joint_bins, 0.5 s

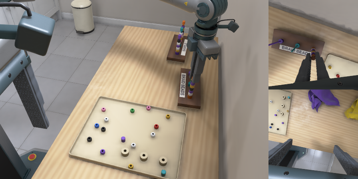R joints 120 57 -89 115 -64 106 -118, 479 -312 369, 0 0 -100, 0 -100 0, 128. L joints 89 27 -90 64 -91 90 -120, 761 224 123, 0 0 -100, 39 -92 0, 14. Torso joints 756. Base. Camera 669 -450 655, -13 72 -68, 98 18 0

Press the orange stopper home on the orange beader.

128 128 128 128 128 128 128 255 129 128 128 128 128 129 128 28 128 128 128 128
